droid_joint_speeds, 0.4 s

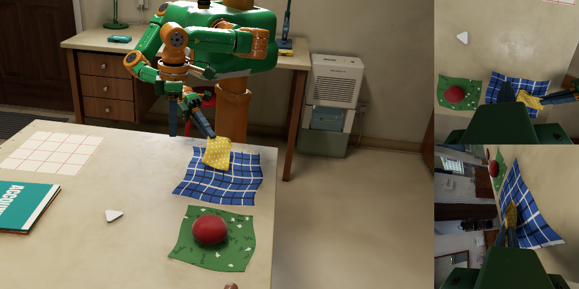R joints 50 -9 -95 92 -152 30 -64, 210 286 63, 1 91 -41, -2 -41 -91, 5. L joints 121 67 -113 84 102 -97 -14, 365 342 146, 1 -2 -100, -49 -87 2, 0. Torso joints 722. Camera 796 1087 583, -53 -70 -48, -81 58 5

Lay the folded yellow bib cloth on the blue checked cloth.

[-0.20, -0.02, -0.02, 0.06, -0.21, 0.11, 0.04, 0.91, 0.00, -0.01, 0.00, -0.01, 0.00, 0.00, 0.00, 1.00, 0.000]
